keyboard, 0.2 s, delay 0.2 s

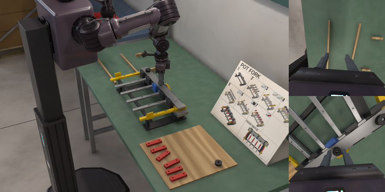R 62 966 1615, 0 100 0, 15 0 99, 36. L -230 936 1994, 0 100 0, 91 0 41, 54. Base. Camera 1084, -1 55 84, 100 3 0

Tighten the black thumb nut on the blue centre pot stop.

R> f2 s1
